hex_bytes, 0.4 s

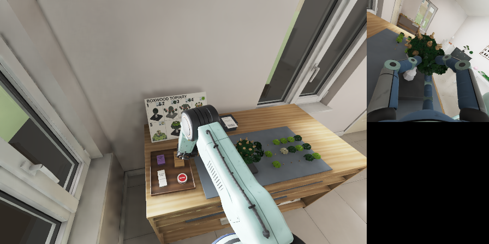R 253 635 482, 100 -2 0, 0 -1 -100, 33, tips 0 -23 146, 21 13 146, -21 13 146. Base. Head -20 42. Camera 1580, 0 67 74, 100 0 0

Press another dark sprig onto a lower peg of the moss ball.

7FF8037FA800800800B088006FE8569208B88786D98AF877800800800800800
